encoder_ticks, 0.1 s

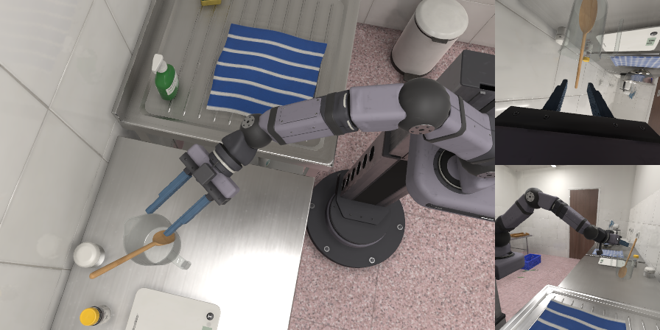R joints 81 42 83 103 42 -127, 345 -645 1103, 76 -58 -30, 59 80 -6, 50. Torso joints 818. Camera 443 -439 1920, -30 -7 -95, -22 98 0
2966,2527,2991,3221,2526,604,50,818

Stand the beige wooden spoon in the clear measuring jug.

2973,2516,2997,3205,2531,617,50,818
